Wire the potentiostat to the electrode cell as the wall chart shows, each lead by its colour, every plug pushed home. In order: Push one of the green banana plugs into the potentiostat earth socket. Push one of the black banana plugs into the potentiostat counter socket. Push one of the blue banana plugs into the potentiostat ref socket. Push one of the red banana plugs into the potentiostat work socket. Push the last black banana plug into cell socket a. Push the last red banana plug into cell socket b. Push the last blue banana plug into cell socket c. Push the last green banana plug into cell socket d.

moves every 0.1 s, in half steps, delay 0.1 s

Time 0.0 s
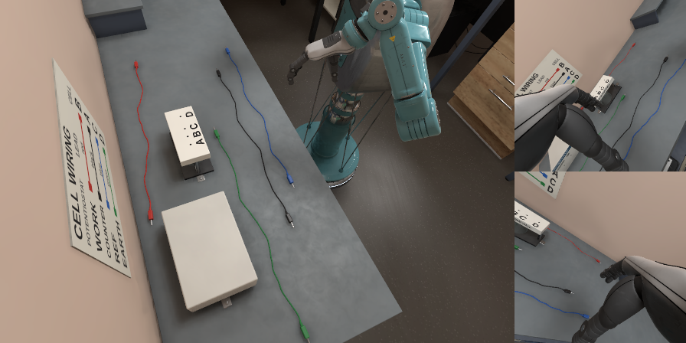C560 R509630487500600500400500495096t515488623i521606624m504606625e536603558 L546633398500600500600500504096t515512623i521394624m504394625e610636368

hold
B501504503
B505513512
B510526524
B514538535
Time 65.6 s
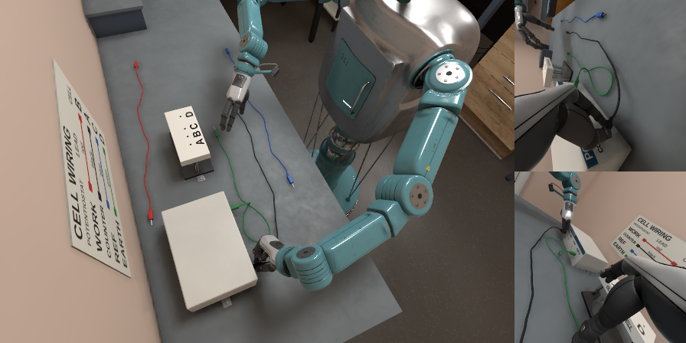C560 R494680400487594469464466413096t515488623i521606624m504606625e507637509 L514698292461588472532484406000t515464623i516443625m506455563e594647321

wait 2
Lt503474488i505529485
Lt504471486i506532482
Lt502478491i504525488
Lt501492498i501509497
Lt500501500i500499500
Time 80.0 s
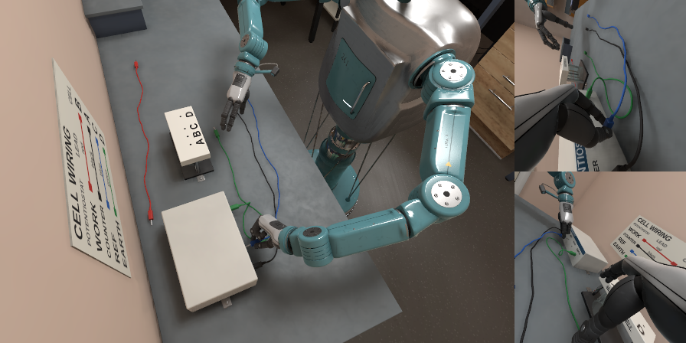C560 R494679400487594468464466413096t515488623i521606624m504606625e507637509 L512698307456587479544500410000t516463624i517441626m507454561e606638314

hold
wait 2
L499500499
L497500500
L496500498
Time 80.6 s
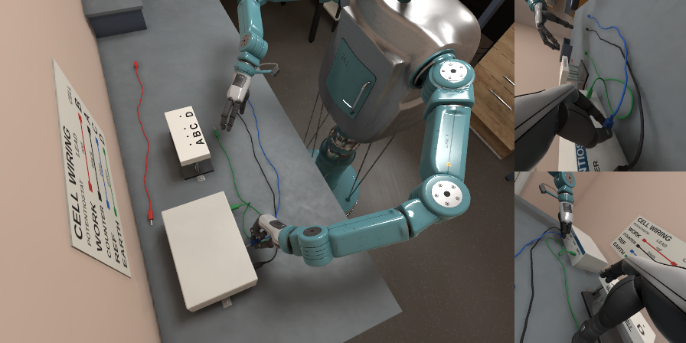C560 R494679400487594468464466413096t515488623i521606624m504606625e507637509 L512698307456587479544500410000t516463624i516441626m507455562e606638314

L496500498
hold
hold
hold
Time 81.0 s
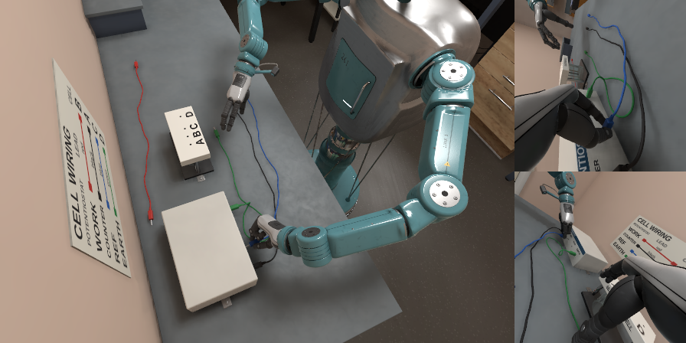C560 R494679400487594468464466413096t515488623i521606624m504606625e507637509 L511698307456587479544500410000t516463624i516441626m507455562e605638314

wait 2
L497500500
hold
L496500498
hold
L496500498
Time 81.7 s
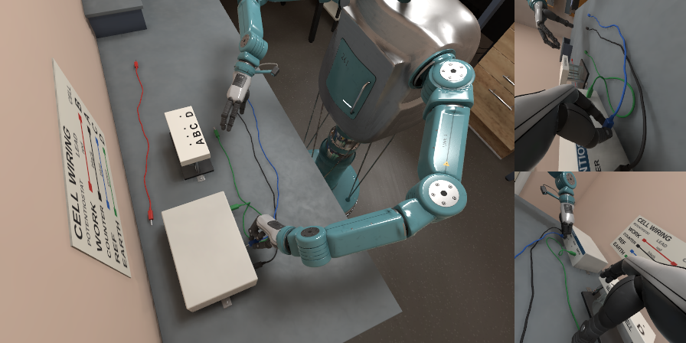C560 R494679400487594468464466413096t515488623i521606624m504606625e507637509 L510698307456587479544500410000t516463624i516441626m507455562e605638315

hold
hold
hold
L497502497
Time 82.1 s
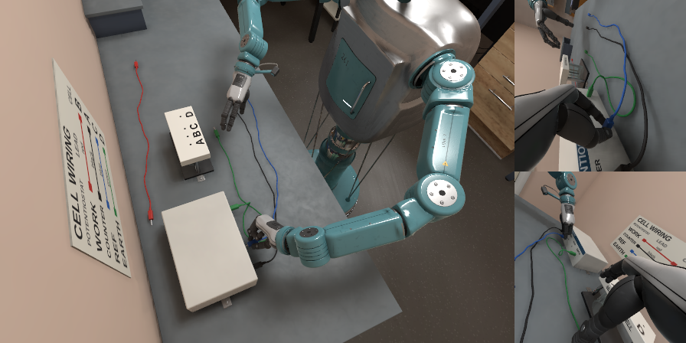C560 R494679400487594468464466413096t515488623i521606624m504606625e507637509 L510698307456587479544500410000t516463624i516441626m507455562e604638315

L493502495
L492500494
L492500494t503481493i503520492m500500501
L489500494t503478491i504523490
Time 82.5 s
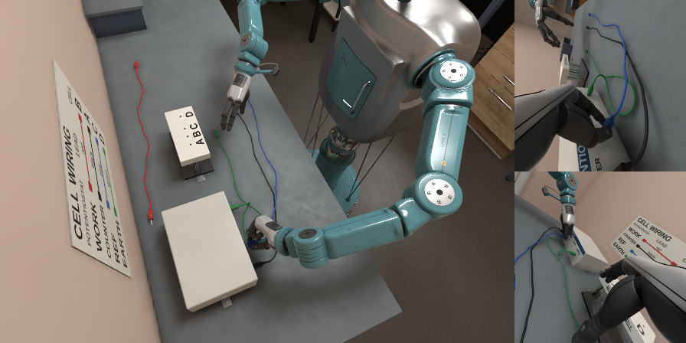C560 R494679400486594468464466413096t515488623i521606624m504606625e507637509 L509698306456587479544500410000t516463624i517441626m507455562e603639315

L489502494t503475489i504527487
L489500494t504472487i506529485
L488500492t504468485i507532484
L488500492t504467484i507532483
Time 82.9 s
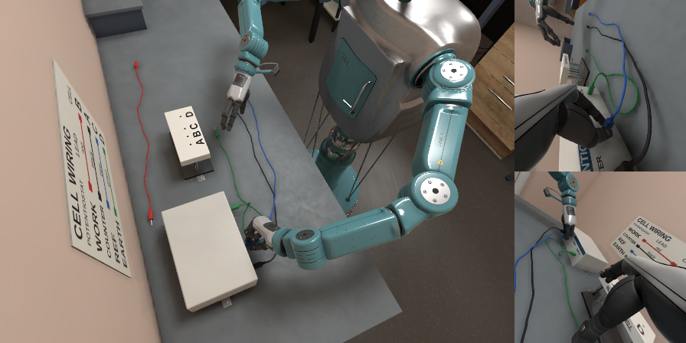C560 R494679400486594468464466413096t515488623i521606624m504606625e507637509 L508698306456588479543501410000t517463624i516442625m507455563e601639316

L488500492
L486500491
hold
L488500492
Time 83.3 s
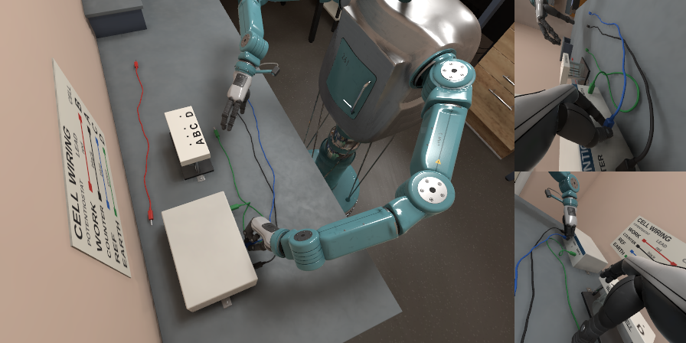C560 R494679400486594468464466413096t515488623i521606624m504606625e507637509 L507698305456588480543501410000t517463624i516442625m507455563e599639317

L490500492
hold
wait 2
L496500496
L499500496
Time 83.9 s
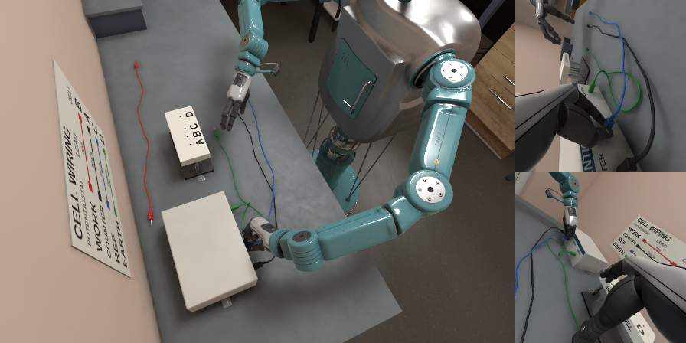C560 R494679400486594468464466413096t515488623i521606624m504606625e507637509 L507698305456588480543500410000t517463624i516442625m507455563e599639317

L503500497
L504500499
L504500499
L506500500
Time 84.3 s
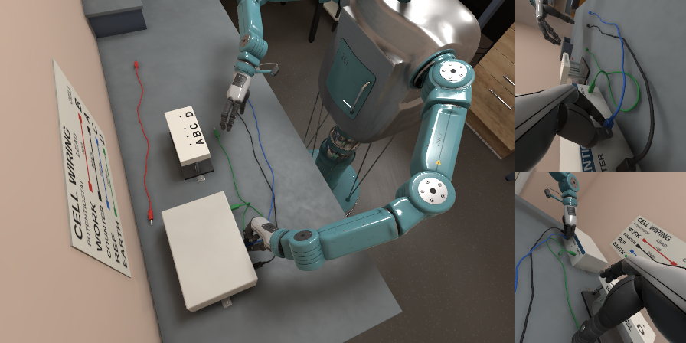C560 R494679400487594468464466413096t515488623i521606624m504606625e507637509 L507698305456587479543500410000t516463624i516442625m507455563e600639316

hold
hold
hold
L500500500
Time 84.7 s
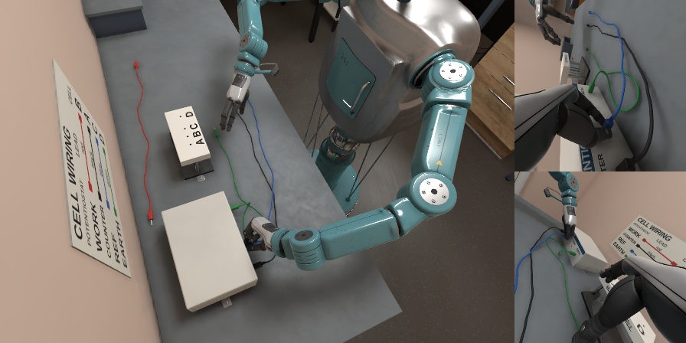C560 R494679400487594468464466413096t515488623i521606624m504606625e507637509 L507698305456587479544500410000t515463624i516442625m507455563e601639316

L499498499
L499498499
Lt504470486i506530485
Lt505467483i507532482
hold
Lt503474489i505525488
Lt501491497i502509497
Lt500501500i500499500
Lt500502500i500499500
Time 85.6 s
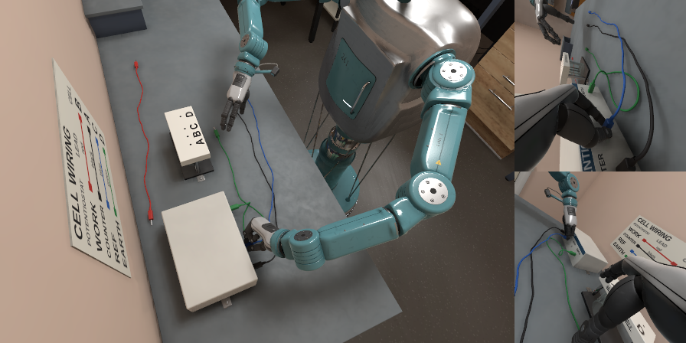C560 R494679400487594468464466413096t515488623i521606624m504606625e507637509 L507698305456587479544500410000t515463624i516441626m507455563e600639316

Lt500502500i500499500
Lt500502500i500499500
Lt500506500i499496500m500500502
Lt500507500i499493499m500500504
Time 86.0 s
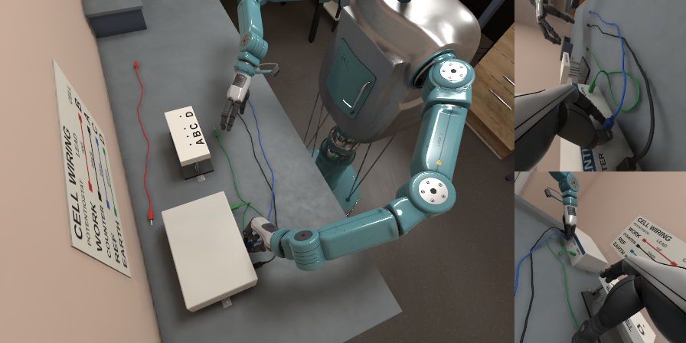C560 R494679400487594468464466413096t515488623i521606624m504606625e507637509 L507698305456587479544500410004t515467624i516439626m507455563e600639316

Li499495499m500501504
Li500498500m499501507
Lm499500504
Lm500499504
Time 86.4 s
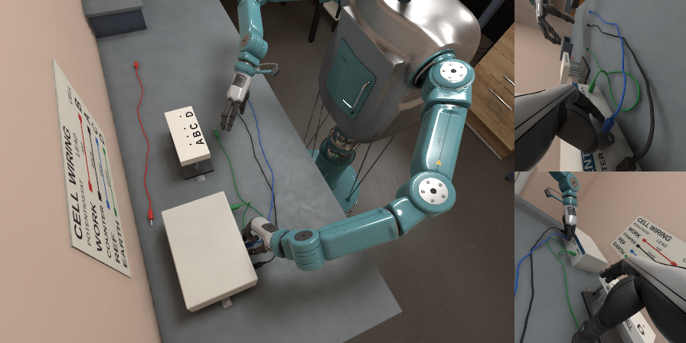C560 R494679400487594468464466413096t515488623i521606624m504606625e507637509 L507698305456587479544500410013t515473624i515433625m506457569e600639316

Lm500500502
Lm500500502
Lm500500502
L500498500m500500502
L506482503
L513464505499498499500m500500501
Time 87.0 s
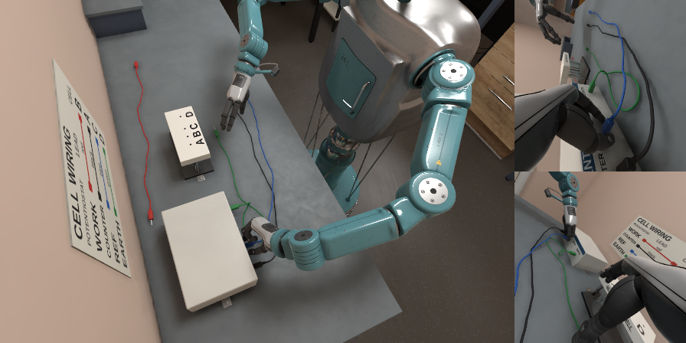C560 R494679400487594468464466413096t515488623i521606624m504606625e507637509 L507698305456587479544500410013t515473624i515433626m506456573e600639316

L514450506499490499500
L511448509500482500500
L508446512501476499500e535462485
L506446513501474499500
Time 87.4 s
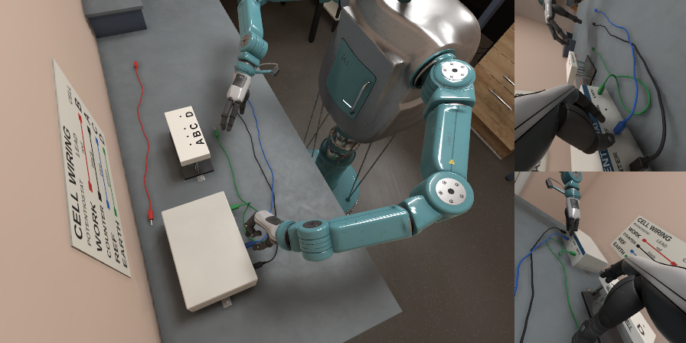C560 R494679400487594468464466413096t515488623i521606624m504606625e507637509 L509688306458587475550499413013t515473624i515433626m506456574e606634313

L506446516500474500500
L506448519501474501500
L506450519501474501500
L505452517500474500500
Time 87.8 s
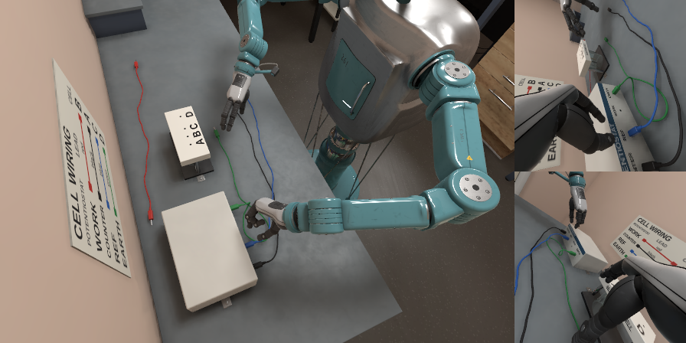C560 R494679400487594468464466413096t515488623i521606624m504606625e507637509 L511677309463587468565500424013t515473624i515433626m506456574e612627311

L501458516500478500500
L499468511501482499500
L501484507501490499500
hold
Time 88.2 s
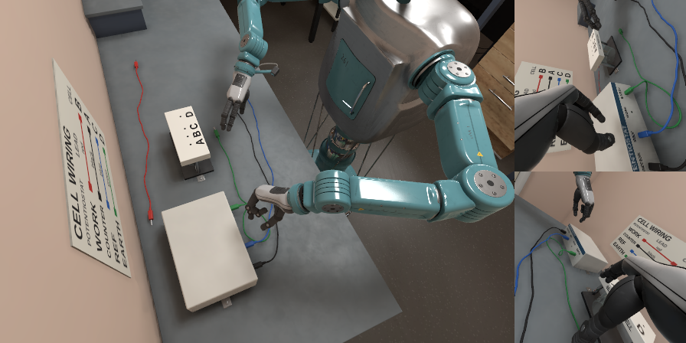C560 R494679400487594468464466413096t515488623i521606624m504606625e507637509 L512668312469587463577500436013t515473624i515433626m506456574e615623311

L500500500
hold
hold
L501502499 B500500499
L504502496500498500500 B500500498
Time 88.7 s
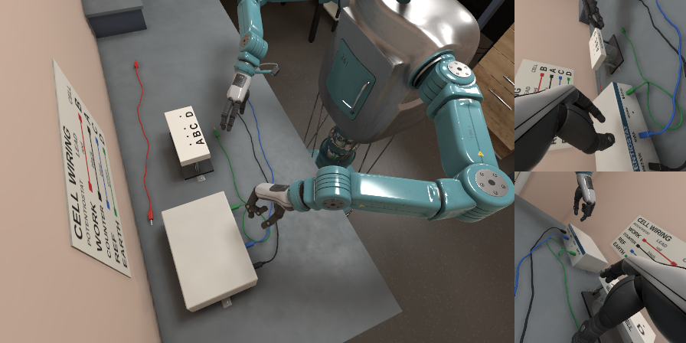C560 R494679400487594468464466413096t515488623i521606624m504606625e507637509 L512668313470588462578500437013t515473624i515433626m506456574e615622311

L509500495 B500500497
L510500493500498500500 B500500495
L513500491500498500500 B500500493
L515500489500496500500e516492499 B500500492
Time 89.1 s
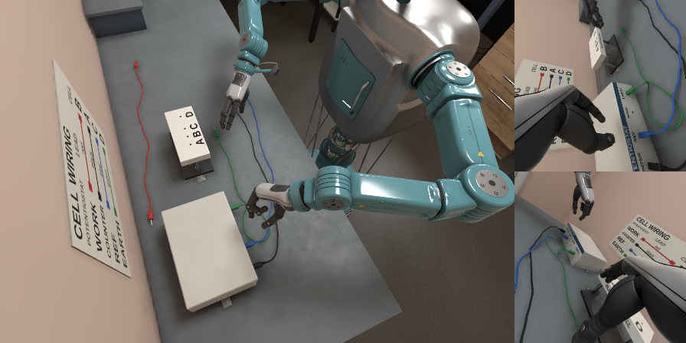C560 R493679401486594469463466414096t515488623i521606624m504606625e507637510 L512668313470588462578500437013t515473624i515433626m506456574e615623310

L517500486500496500500 B500500491
L520498483500496500500 B500500490
L523502481500496500500 B500500488
L524500479500494500500 B500500487
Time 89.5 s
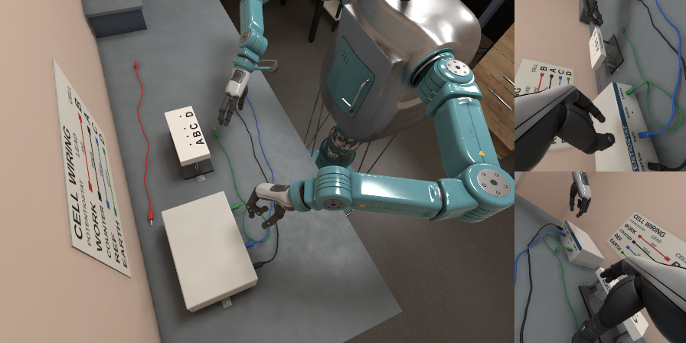C560 R492679405485594469460466415096t515488623i521606624m504606625e510636513 L512668312470588462578500437013t515473624i515433626m506456574e615622310

L528500480500494500500 B500500486
L531500477500494500500 B500500485
L532500475500494500500 B500500484
L535500475500492500500 B500500482
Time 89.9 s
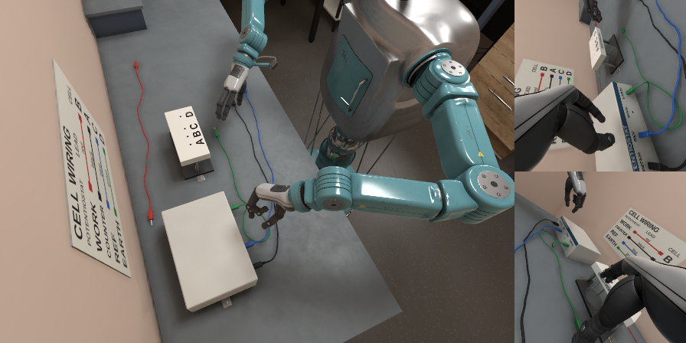C560 R490679411484594470457466417096t515488623i521606624m504606625e512636517 L512668312469587462578500437013t515473624i515433626m506456574e615622310

L536500473500492500500 B500500481
L538500472500492500500 B500500481
L540500469500492500500 B500500480
L543500468500490500500 B500500479
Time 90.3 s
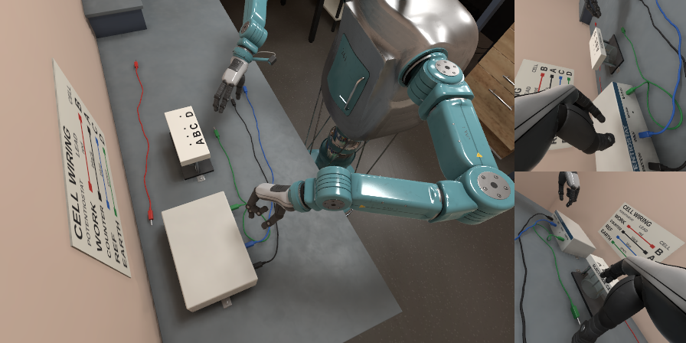C560 R488679418482594471452466419096t515488623i521606624m504606625e517636523 L512668312469587462578500437013t515473624i515433626m506456574e615622309

L544500468500490500500 B500500478
L543500468500490500500 B500500477
L545500467500490500500 B500500477
L546500464501490498500 B500500477
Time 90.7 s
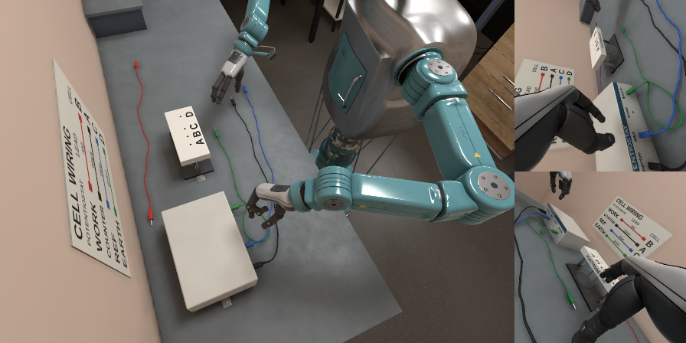C560 R487679427480594472446466423096t515488623i521606624m504606625e522636530 L512668312469587462578501437013t515473624i515433626m506456574e615622309

L547500464501490498500 B500500476
L548500465500490500500e547508505 B500500476
L549500465498490499500 B500500476
L548500464498490499500 B500500475
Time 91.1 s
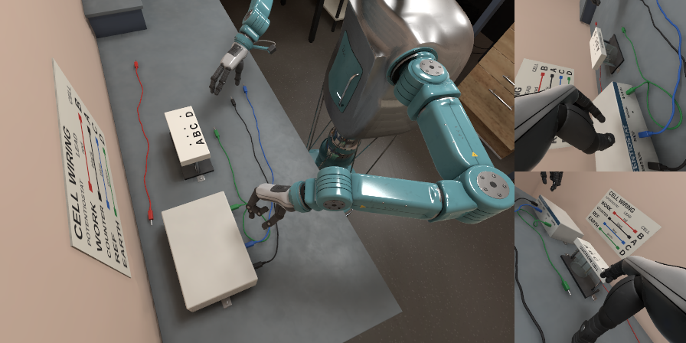C560 R486680436478594473441466427096t515488623i521606624m504606625e528637536 L512668312469587462578500438013t515473624i515433626m506456574e615623310

L548498463500490500500 B500500475
L550500464500490500500 B500500475
L550500463500490500500e548504508 B500500476
L548502464500490500500 B500500476
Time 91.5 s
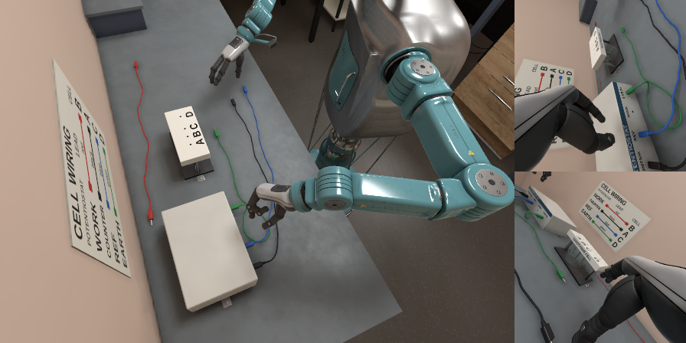C560 R485679446476594475436466432096t515488623i521606624m504606625e535637543 L512668312469587462578500437013t515473624i515433626m506456574e615623311

L546502465501490498500 B500500476
L546500464501490498500e542508509 B500500476
L546500466500490500500 B500500477
L545500467500490500500 B500500477
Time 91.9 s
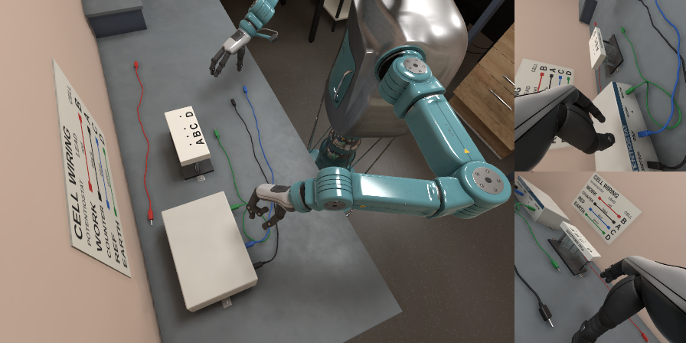C560 R486679456475594477431466436096t515488623i521606624m504606625e542637549 L512668312470588462578500437013t515473624i515433626m506456574e615624313

L543500468500490500500 B500500478
L542500469500490500500 B500500479
L541500470500492500500 B500500479
L539500469500492500500 B500500480
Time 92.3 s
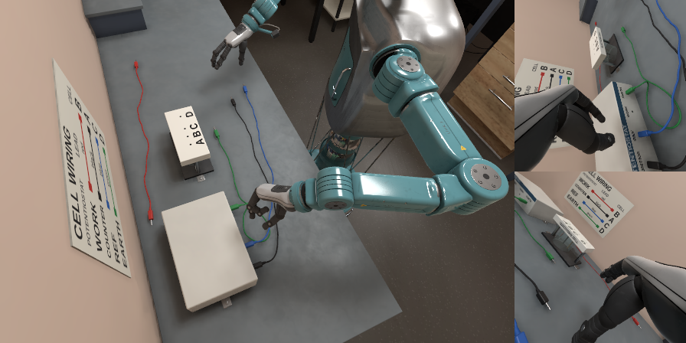C560 R486679464473594479427466441096t515488623i521606624m504606625e549637554 L512668312470587462578500438013t515473624i515433626m506456574e615625315

L537500472500492500500e530508510 B500500481
L536500474500492500500 B500500482
L533500474500492500500 B500500483
L532500476500494500500 B500500484
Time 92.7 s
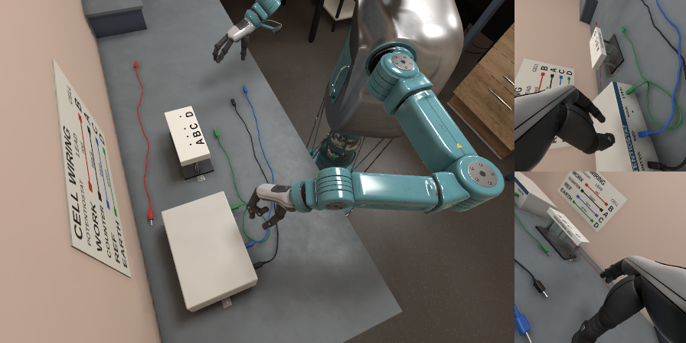C560 R488679472472594480424466445096t515488623i521606624m504606625e556637557 L512668312469587462578500438013t515473624i515433626m506456574e615626318

L529500479501494498500 B500500485
L526500480501494498500 B500500486
L523500481500494500500 B500500488
L520500484 B500500489
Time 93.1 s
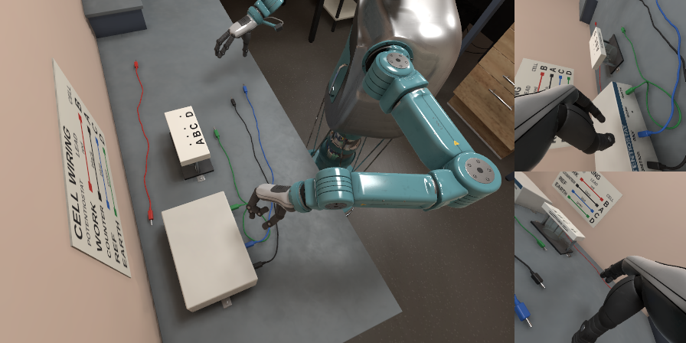C560 R489679478471594482421466449096t515488623i521606624m504606625e561637560 L512668312470588462578500438013t515473624i515433626m506456574e615626320

L520500486500496500500 B500500490
L517500487 B500500492
L515500489498496500500 B500500493
L510500492 B500500494
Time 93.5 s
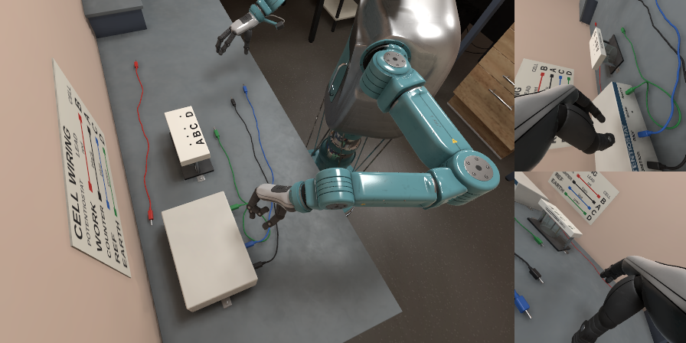C560 R490679481471594482420466451096t515488623i521606624m504606625e564637562 L512668312470588462578500437013t515473624i515433626m506456574e615626321

L507500493500498500500 B500500496
B500500498
L503500496
hold
